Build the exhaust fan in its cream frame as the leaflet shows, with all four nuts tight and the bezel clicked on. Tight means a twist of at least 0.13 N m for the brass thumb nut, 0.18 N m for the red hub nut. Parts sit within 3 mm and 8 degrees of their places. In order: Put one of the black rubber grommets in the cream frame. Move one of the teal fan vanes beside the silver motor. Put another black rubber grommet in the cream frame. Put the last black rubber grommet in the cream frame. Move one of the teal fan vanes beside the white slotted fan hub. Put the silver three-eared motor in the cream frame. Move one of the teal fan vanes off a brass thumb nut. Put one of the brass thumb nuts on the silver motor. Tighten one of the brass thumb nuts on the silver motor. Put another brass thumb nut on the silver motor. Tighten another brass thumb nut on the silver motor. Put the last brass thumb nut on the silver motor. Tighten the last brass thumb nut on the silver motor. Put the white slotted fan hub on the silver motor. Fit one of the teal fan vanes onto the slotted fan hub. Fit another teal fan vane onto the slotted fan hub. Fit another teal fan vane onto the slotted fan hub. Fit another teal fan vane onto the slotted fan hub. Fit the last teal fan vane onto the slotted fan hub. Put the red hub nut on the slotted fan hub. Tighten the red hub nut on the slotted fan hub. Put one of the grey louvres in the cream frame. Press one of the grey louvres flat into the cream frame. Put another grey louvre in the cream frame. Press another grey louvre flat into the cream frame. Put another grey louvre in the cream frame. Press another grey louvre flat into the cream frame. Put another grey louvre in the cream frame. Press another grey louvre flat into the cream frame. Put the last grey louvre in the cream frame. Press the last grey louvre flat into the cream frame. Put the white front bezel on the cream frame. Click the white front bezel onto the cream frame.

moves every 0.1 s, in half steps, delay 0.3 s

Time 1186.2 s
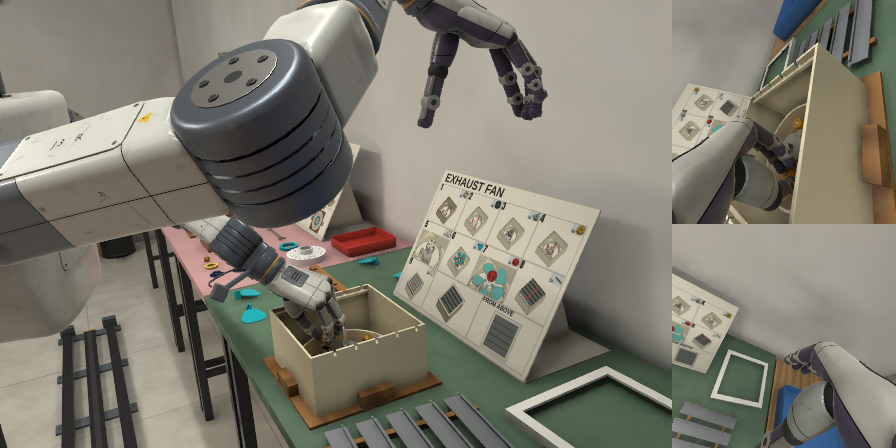C518 R539525421500600500598500519096t515488623i521606624m504606625r487607622l472604602e489517348 L485624481528594519415515551008t516466624i523444625m506443625r490460561l479460555e404576552

L505500505503568518500
L505500505505572513500
L505500503505576511500t498485495i498506498r499499499l500499499
L505502503505580513500
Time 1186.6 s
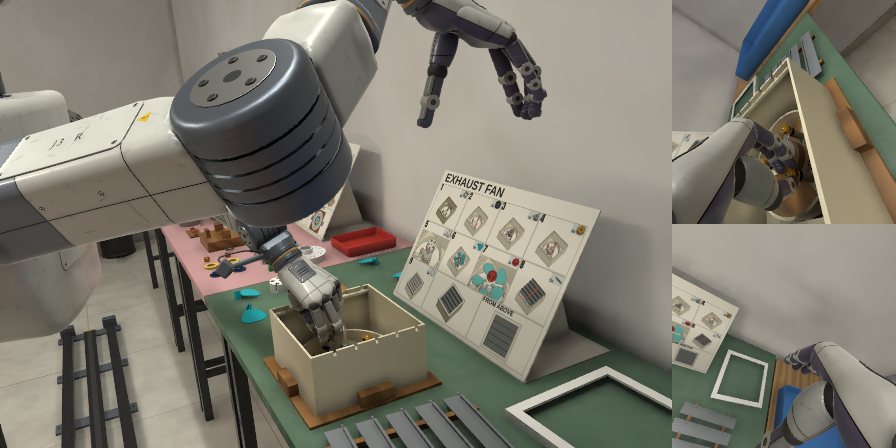C518 R539525421500600500598500519096t515488623i521606624m504606625r487607622l472604602e489517348 L485624481522597509444506582007t517466624i524445625m506442625r490459558l479459553e408563558

L507502504500586515500
L507500502496592516500t497485495r500498499l500500499
L509500502496602517500
L508500500500614516500
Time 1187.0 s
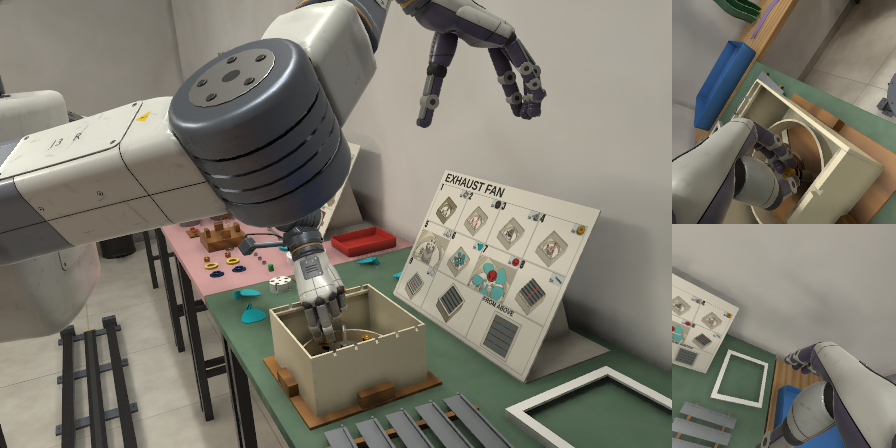C518 R539525421500600500598500519096t515488623i521606624m504606625r487607622l472604602e489517348 L484624481517599502491499600008t517466624i524445625m506442625r490458557l478458551e417557557

L507500496503622512500e607502420
L507500494503626505500e602494416
L505500495502626499500t496486495e587488422
L503500495500626494500
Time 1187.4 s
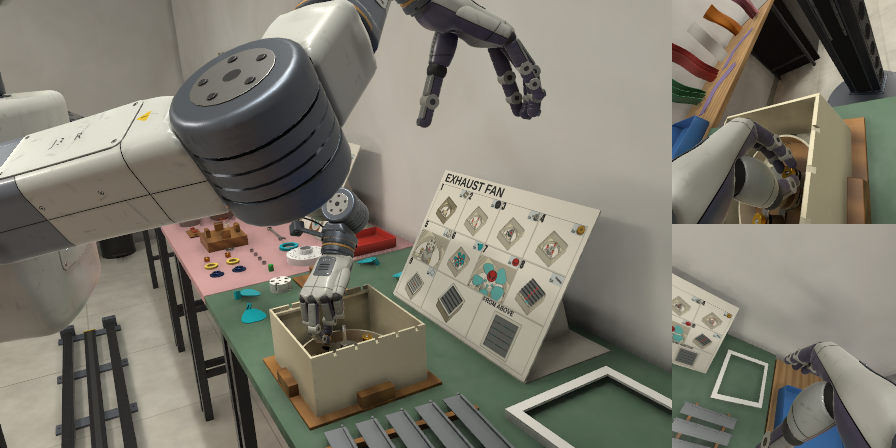C518 R539525422500600500598500519096t515488623i521606624m504606625r487607622l472604602e489517349 L485624482504600493557503582008t517466624i524445625m506442625r490457556l478458551e432560548

L501500496495626489500
L499500496490624484500e531480469
L499500496490594486500
L498500494494548493500
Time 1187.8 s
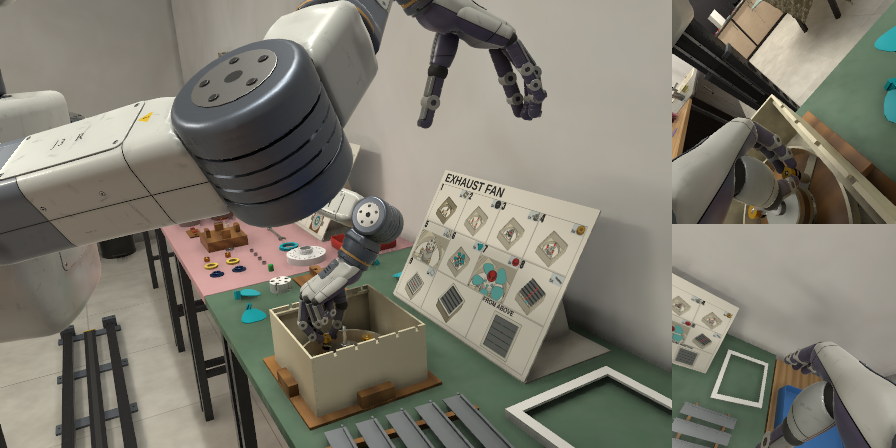C518 R539525422500600500598500519096t515488623i521606624m504606625r487607622l472604602e489517349 L485624482500600492599501512008t517466624i524445625m506442625r490457556l478458551e449558534

L498500494
hold
Lt495486495
hold
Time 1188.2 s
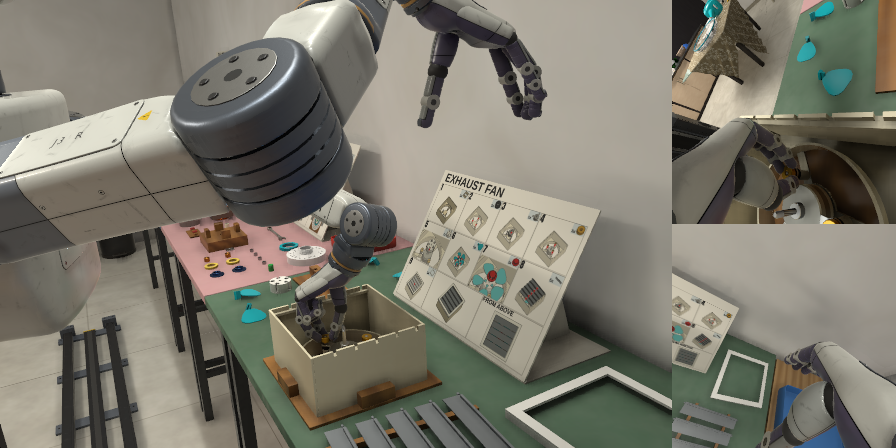C518 R539525422500600500598500519096t515488623i521606624m504606625r487607622l472604602e489517348 L485624482501599487592493462008t517466624i524445625m506442625r490457556l478458551e453555531

L498500494500498500500t497491497i499504498m500505498
L498500494502490499500t500498500i500501500m500501500
L500500494503472503500t501501500i500498500m500499500
L500500494509438510500t501503500i500496500m500497500
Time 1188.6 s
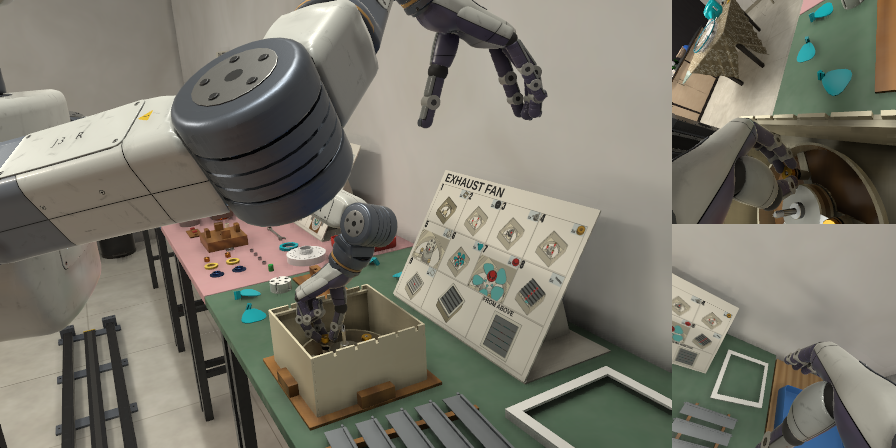C518 R539525422500600500598500519096t515488623i521606624m504606625r487607622l472604602e489517348 L485624482501599487592494462008t515466624i524445625m506441625r490457556l478458551e453555531

L500502494510408514500t500505500i500492500m500495500r500501501l500500501e488516509
L501502496507392513500t499506500i500492500m500495500r500502503l500501504
L502500499503388510500t499502500i499493500m500497500r500504505l500501503
L499500502499386504500i499498500r500502506l501502505e437512562
